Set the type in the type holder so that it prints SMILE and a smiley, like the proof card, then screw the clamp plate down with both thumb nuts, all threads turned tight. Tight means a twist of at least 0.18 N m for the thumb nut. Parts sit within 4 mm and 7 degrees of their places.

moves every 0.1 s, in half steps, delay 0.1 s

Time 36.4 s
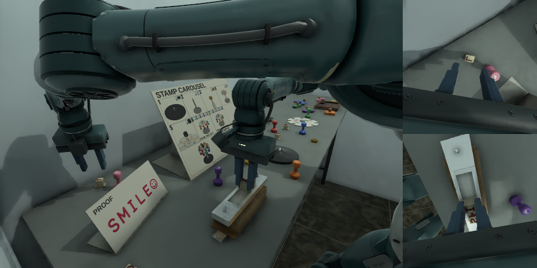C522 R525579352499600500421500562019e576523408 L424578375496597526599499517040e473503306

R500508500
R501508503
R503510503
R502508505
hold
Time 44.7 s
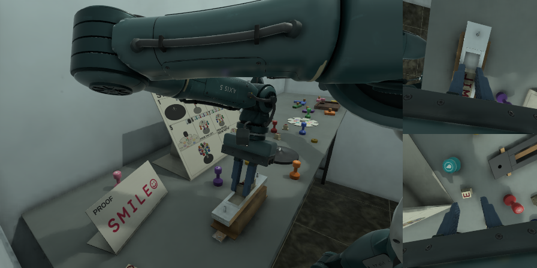C522 R561578479500600500578500562040e628518444 L522581349483596480422500562019e474504316

L503506503
L503506503
hold
L501502503501500498500
L501500503
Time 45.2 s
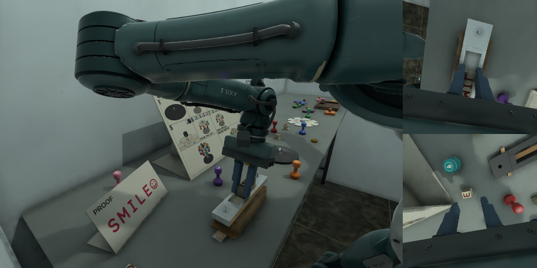C522 R561578479500600500578500562040e628518444 L522582349483596479422500562019e475505317

hold
L500500500500500500500
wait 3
L500500500500500500515
L500500500500500500511
hold
hold
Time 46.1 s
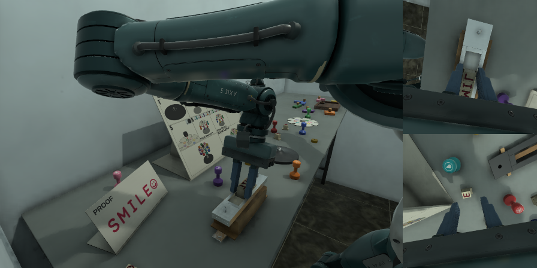C522 R561578479500600500578500562040e628518444 L522582349484596479422500562030e475505317

hold
hold
R498516499500502500500
R494534498500504500492
R492548497
R492550497500502500500
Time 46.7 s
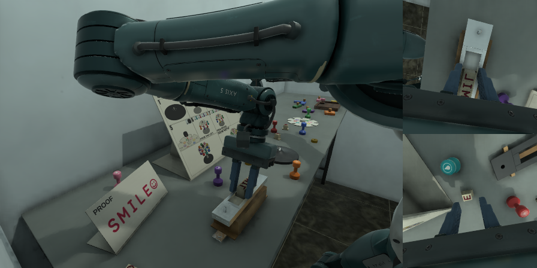C522 R561583479500600500580500561032e627520444 L522582349484596479422500562030e475505317

R495544496
R498534499
R500526500
R500518500
R498510499
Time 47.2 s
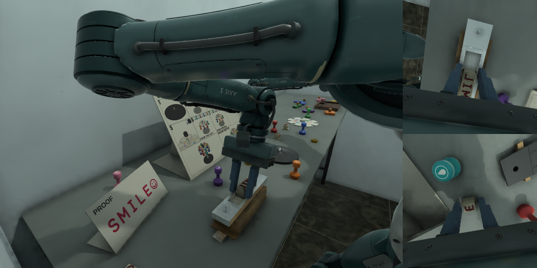C522 R560593479500600500580500560032e624524442 L522582349484596479422500562030e474505317

hold
hold
R500500500501500498476
hold
hold
hold
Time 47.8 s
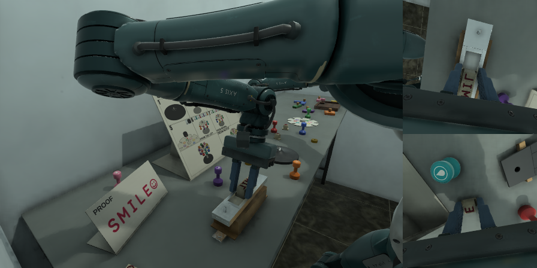C522 R560594479500600500580500560023e623525441 L522582349484596479422500562030e474505317

hold
hold
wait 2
R500480500 L501482503
R499454497500498500500 L499460504501498498510
R496426492500486500500 L485440512503492499500
